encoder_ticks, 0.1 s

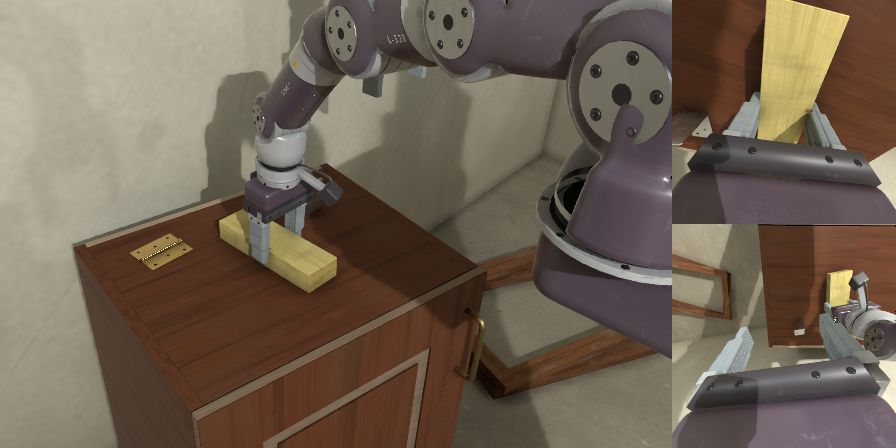R joints -9 29 31 76 0 43 9, 501 -124 273, 0 0 -100, 0 100 0, 94. L joints -16 91 6 41 -2 39 17, 577 44 25, 7 0 -100, 0 100 0, 60. Torso joints 780. Camera -34 619 628, 54 -63 -56, -74 -67 3
1951,2378,2405,2916,2048,2541,2145,94,1865,3084,2115,2510,2029,2486,2245,60,780

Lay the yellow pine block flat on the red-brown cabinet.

1951,2379,2404,2914,2048,2542,2145,94,1865,3093,2112,2502,2029,2488,2245,50,780
